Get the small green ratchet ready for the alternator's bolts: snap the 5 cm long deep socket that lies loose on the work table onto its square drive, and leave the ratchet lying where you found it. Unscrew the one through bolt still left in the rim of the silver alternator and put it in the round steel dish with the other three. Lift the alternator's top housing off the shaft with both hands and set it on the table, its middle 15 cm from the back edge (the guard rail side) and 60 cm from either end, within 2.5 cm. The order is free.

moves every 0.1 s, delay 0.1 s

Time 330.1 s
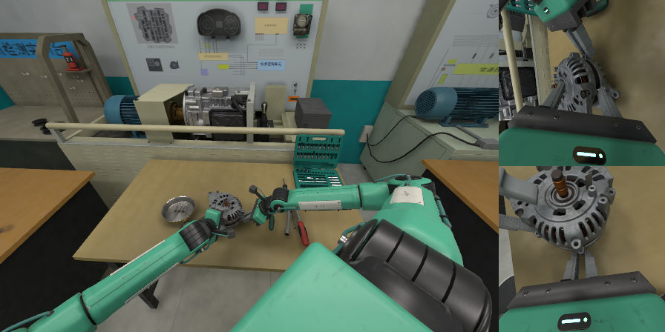C538 R491670377436574518527500596013e608594339 L475658368529560575479580444066e399613256

L509498498
L507498498
L504498496
L501498495
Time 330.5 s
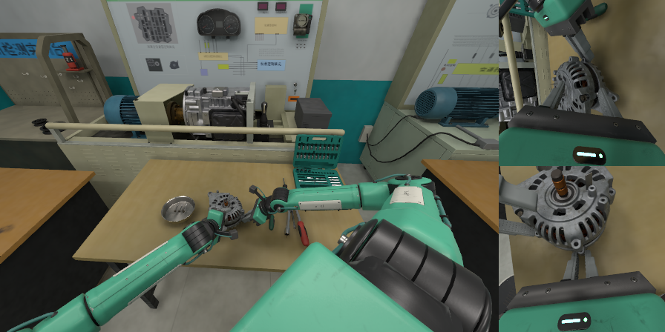C538 R491670377436574518527500596013e608594339 L477658367529560575479580444066e400614256

L496499497
L493499499
L492499501
L492499502
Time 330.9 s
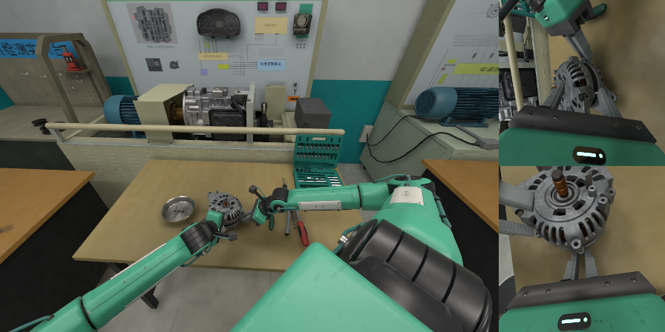C538 R491670377436574518527500596013e608594339 L476658366529559575479581445065e399614255

L495499501
Le499496503
hold
hold
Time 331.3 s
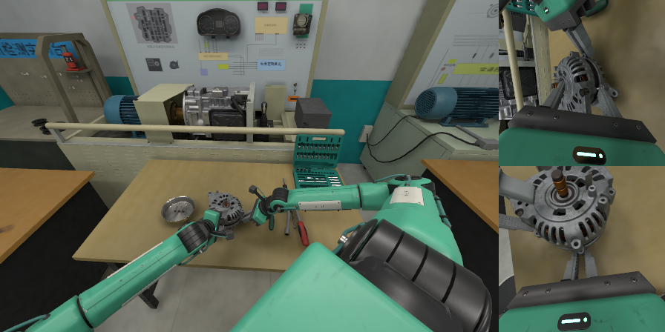C538 R491670377436574518527500596013e608594339 L474658367529559575479581445065e397613255

L501499501
L502500504
L502500503
L503499501
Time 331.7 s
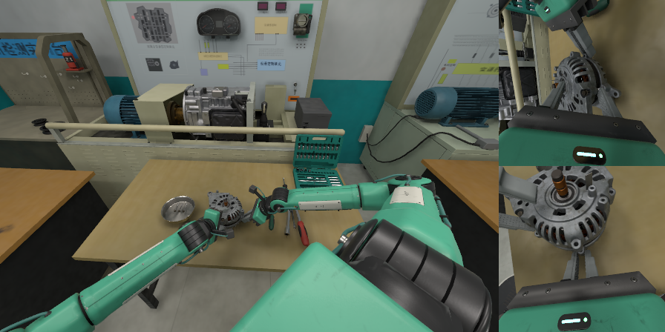C538 R491670377436575518528500596013e608594339 L474658368529559575479581445066e398612256

L504499500
L506498499
L507496499
L508495498
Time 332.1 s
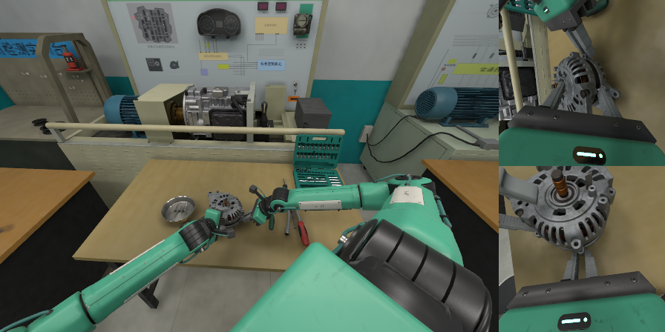C538 R491670377436574518527500596013e609594339 L475658368529560575479580444066e399612257

hold
L504497500
hold
hold
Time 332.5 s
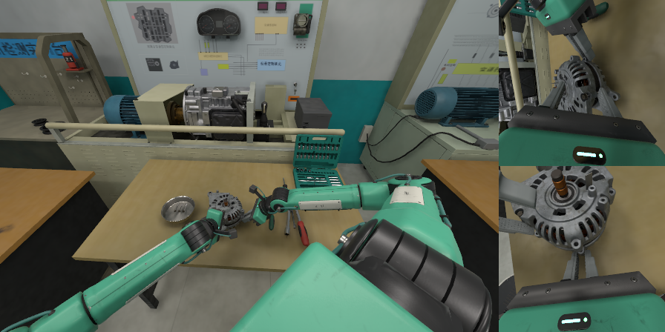C538 R491670377436575518527500596013e608594339 L476657367529560575479580444066e399613257

L505498500
L506499498
L503500495
L499501494
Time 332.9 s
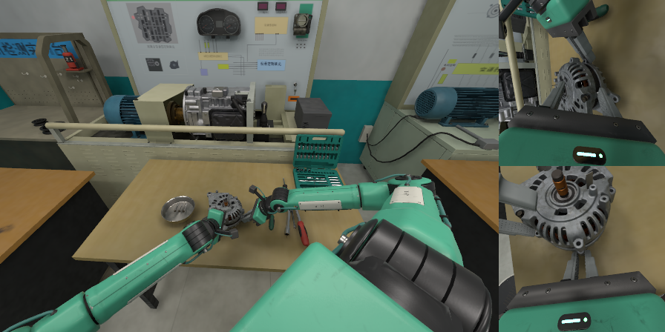C538 R491670377436575518527500596013e608594339 L478657367529560575479580444066e400613257

L495500496
L493499500
L491499502
L491499502
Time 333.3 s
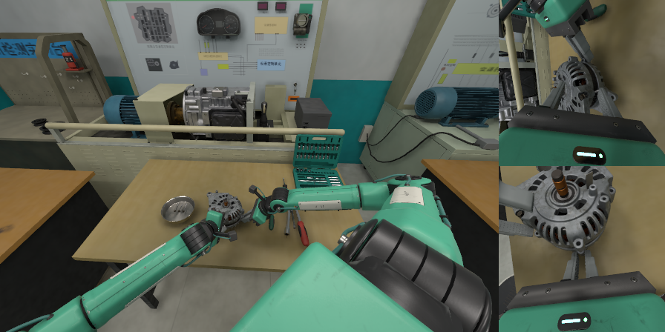C538 R491670377436575518527500596013e608594339 L476658366529559575479581445065e398614255

L496499504
L501499505
hold
L502499499
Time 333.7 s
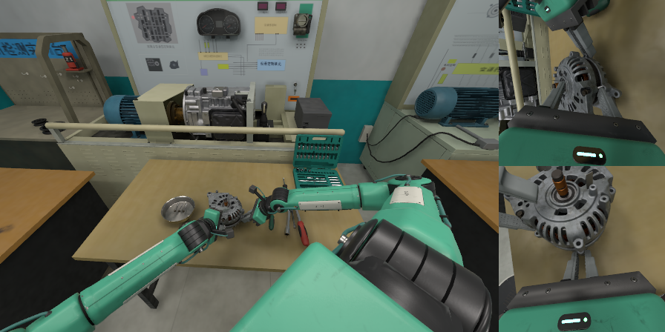C538 R491670377436575518527500596013e608594339 L474658369529559575479581445066e398613256

L504499498
L506498498
L507498497
L507498497
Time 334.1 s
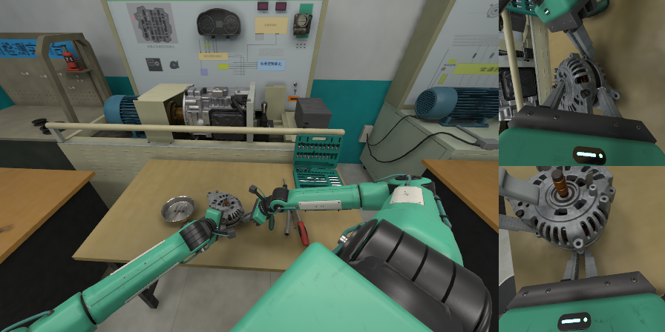C538 R491670377436575518527500596013e608594339 L475658368529559575479580444066e399613256

L506499497
L505499497
L502499495
L498499494
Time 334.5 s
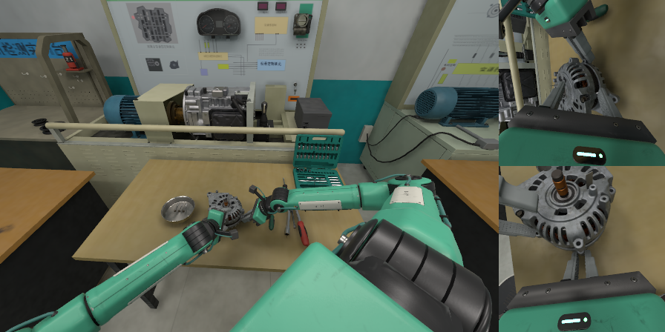C538 R491670377436575518527500596013e608594339 L478658367529559575479580444066e400614256

L494499496
L493499500
L491499502
L491499502
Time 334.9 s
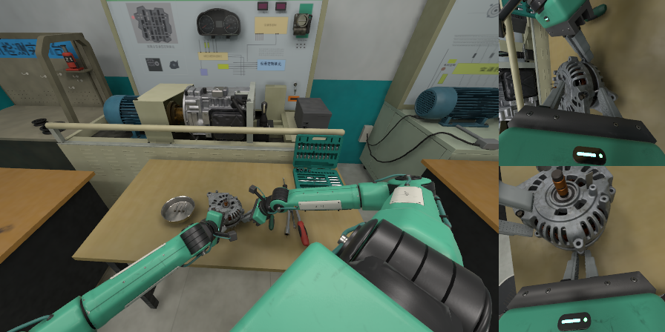C538 R491670377436575518527500596013e608594339 L476658366529559575479581445065e398614255

L496499504
L501499505
L502499503
L502499499
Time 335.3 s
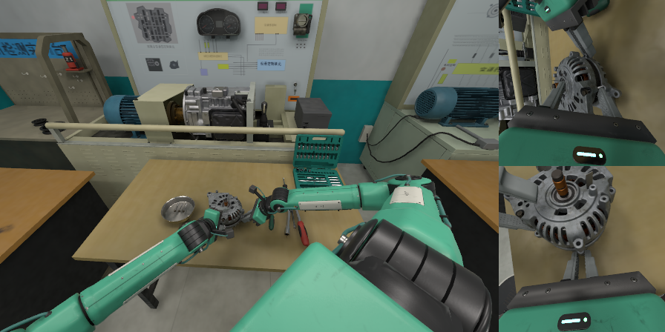C538 R491670377436574518527500596013e608594339 L474658369529559575479581445066e398613256

L504499498
L506499498
L506498497
L507498497
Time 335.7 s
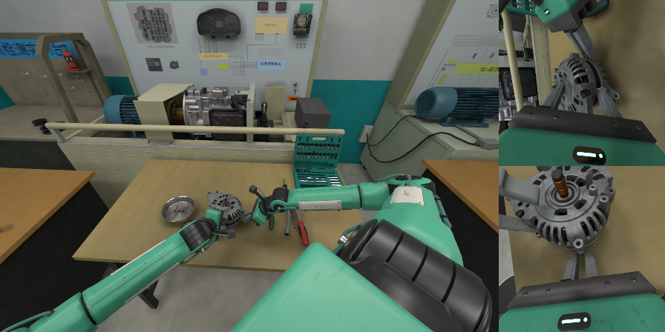C538 R491670377436575518527500596013e608594339 L475658368529559575479580444066e399613256

L507499498
L505499497
L502498495
L498499494
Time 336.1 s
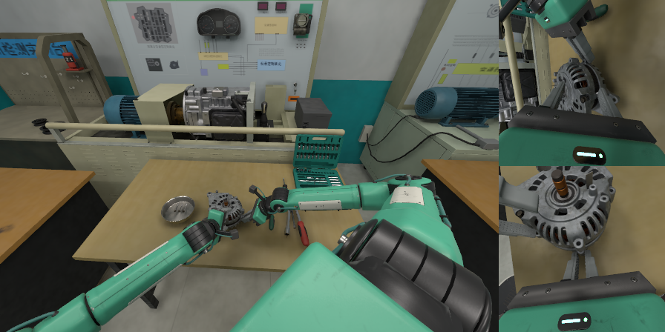C538 R491670377436574518527500596013e608594339 L478658367529559575479580445066e400614256

L494499496
L492499500
L491499502
L492499502
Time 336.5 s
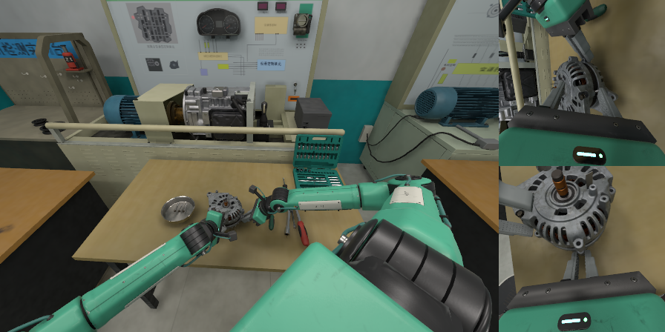C538 R491670377436575518527500596013e608594339 L476658366529559575479581445065e398614255

L496499504
L500499505
L502499503
L502499499
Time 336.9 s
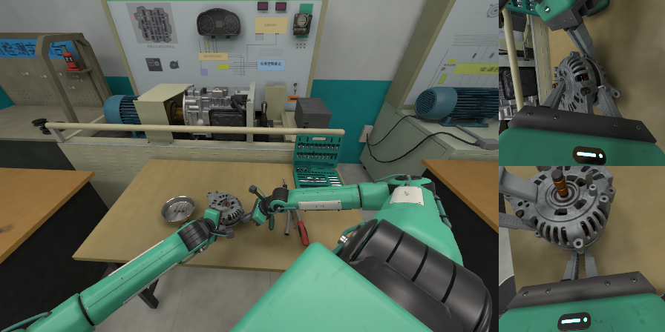C538 R491670377436574518527500596013e608594339 L474658369529559575479581445066e398613256

L504499498
L506499498
L507498497
L507498497
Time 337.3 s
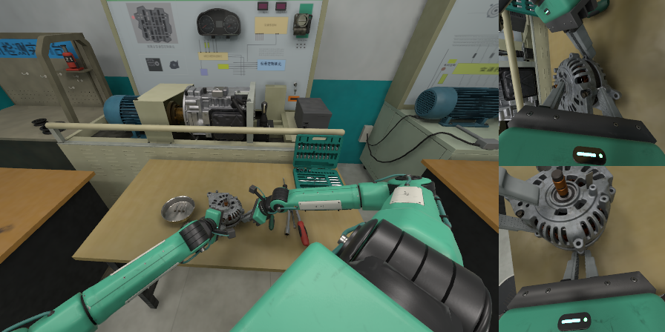C538 R491670377436574518527500596013e608594339 L475658368529559575479580444066e399613256

L506499498
L505499497
L503498495
L498499494
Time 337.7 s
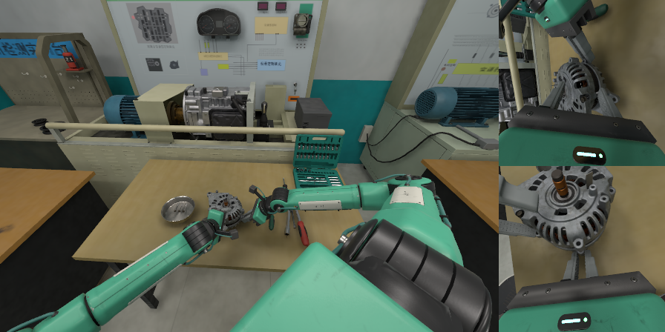C538 R491670377436574518527500596013e608594339 L478658367529559575479580444066e400614256

L494499496
L492499500
L491499502
L492499502
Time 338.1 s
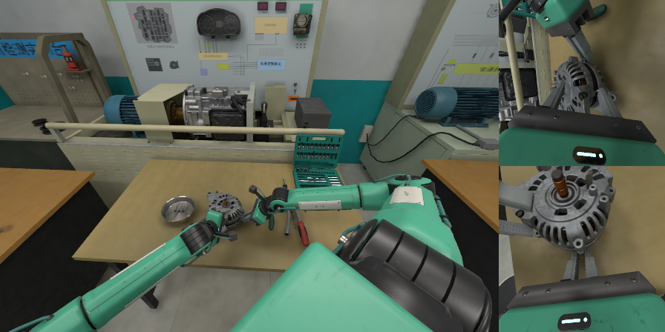C538 R491670377436574518527500596013e608594339 L476658366529559575479581445065e399614255

L496499504e500493505
L500499505
L502499503
L503499499
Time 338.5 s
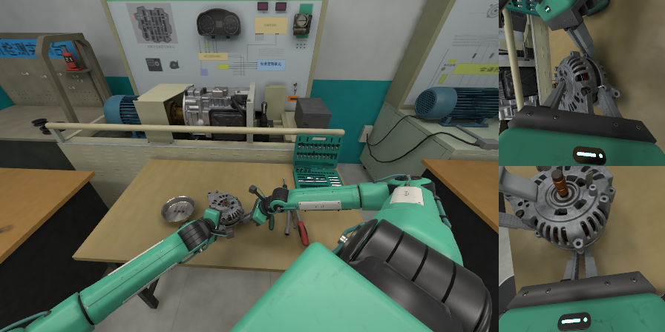C538 R491670377436574518527500596013e608594339 L474658369529559575479581445066e398612256

L504499498
L506499498
L507499497
L508498497
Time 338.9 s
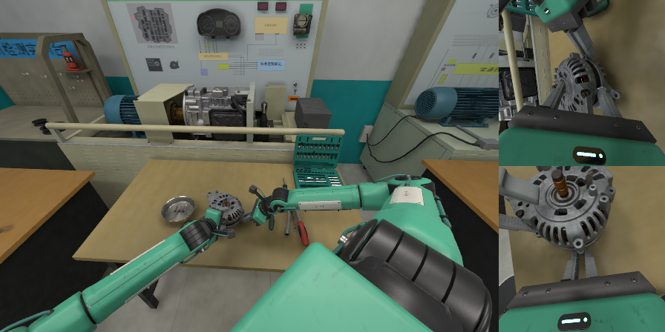C538 R491670377436574518527500596013e608594339 L476658368529560575479580444066e399613257

L507498497
L505498497
L502499495
L498499494
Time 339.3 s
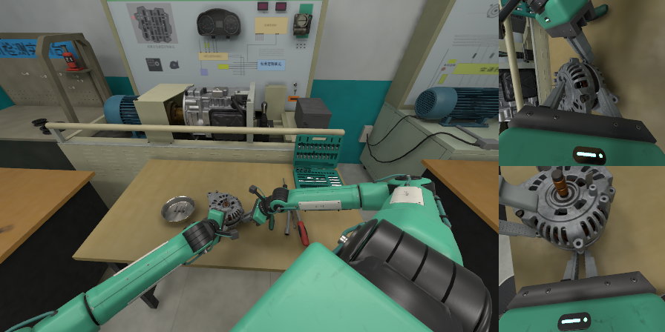C538 R491670377436574518527500596013e608594339 L478658367529559575479580444066e400614257

L494499496
L493499500
L492499502
L491499502
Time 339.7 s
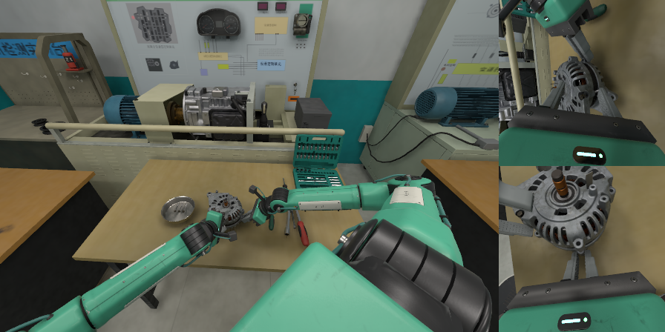C538 R491670377436574518527500596013e608594339 L476658366529559575479581445065e398614255

L495499504
L500500505
L503500503
L503499499
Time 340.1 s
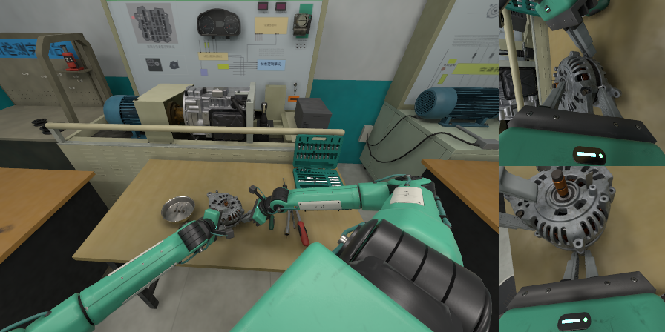C538 R491670377436574518527500596013e608594339 L474658369529559575479581445066e398612256

L504498498
L505497498
L506497498
L507496497
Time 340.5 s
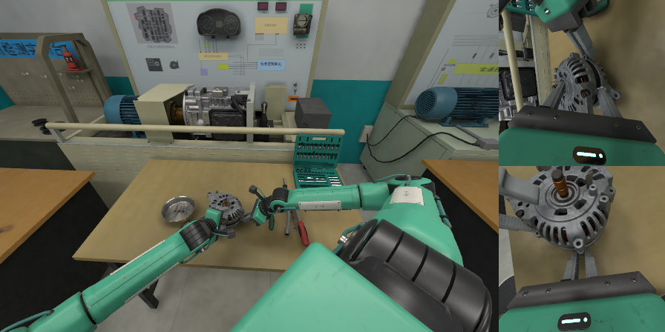C538 R491670377436574518527500596013e608594339 L475658368529560575479580444066e399613256

hold
hold
hold
R499499499501500500517 L499498497
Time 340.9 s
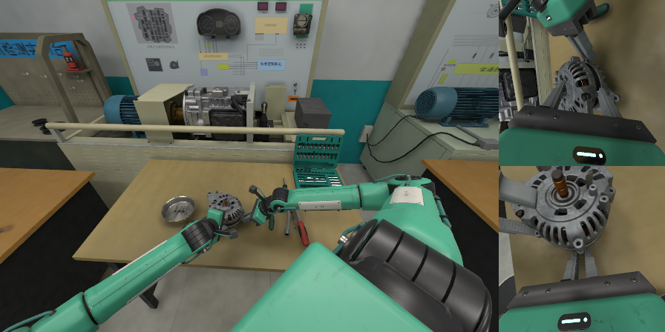C538 R491670377436574518527500596013e608594339 L477657368529559575479580444066e399613257

L498497493
L494489484
R501498498 L491481476500499499478
R504496497 L487478474497497496500
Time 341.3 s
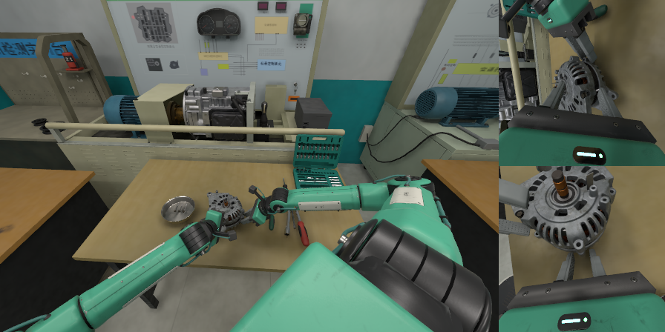C538 R491670377436574518527500596030e608595339 L476655364529559575479581445065e397613254

R507494496 L486480477494494492500
R506489497 L486488486492491487500
R504484498 L487496495490489484500
R502480498 L487500499487487481500
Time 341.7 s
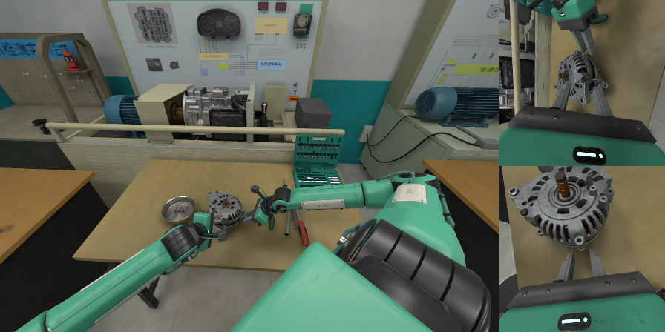C538 R493667377436574519527500596030e611589339 L469648356530562572498576435043e389614247

R501480498 L486501500485485479500e499504496
R500487498 L485501500485484478500
R500495498 L486500500485484477500
L486501501485485477500
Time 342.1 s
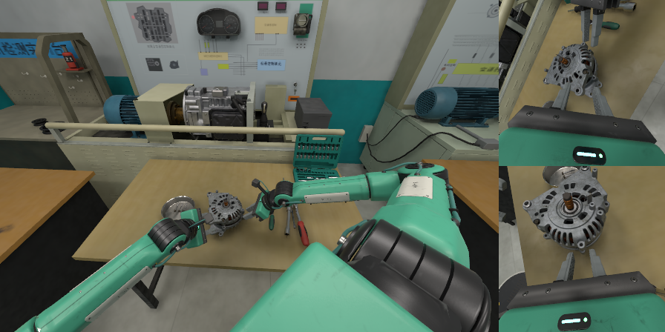C538 R494660376436574518527500596030e612584340 L464648356534567566531559425043e389616245

L486501501485485478500
L486500501485484478500
L486500501485484478500
L489500500488487482500
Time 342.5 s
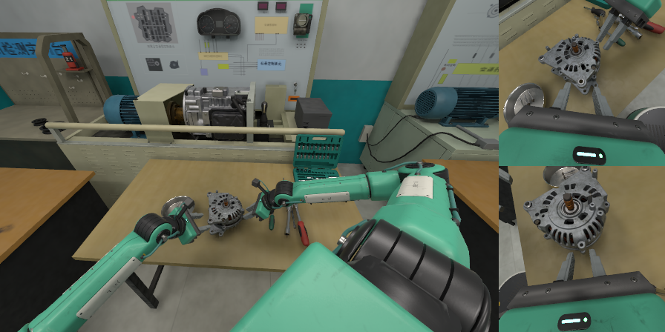C538 R494660376436574518527500596030e612584340 L458649357543568560564524427043e390619242

L492499500491491487500
L496499499495495493500
hold
hold
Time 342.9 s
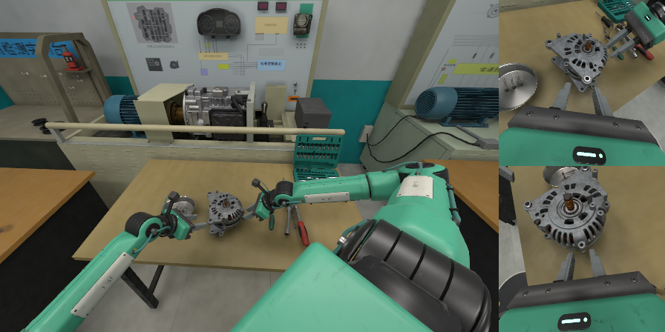C538 R494660376436574518527500596030e612584340 L454649357548567556577499436043e391622241

hold
R500498499
hold
Re500502502 L500498499e499503502
R500498498e500503502 Le498506503
Re501504502 Le498508504
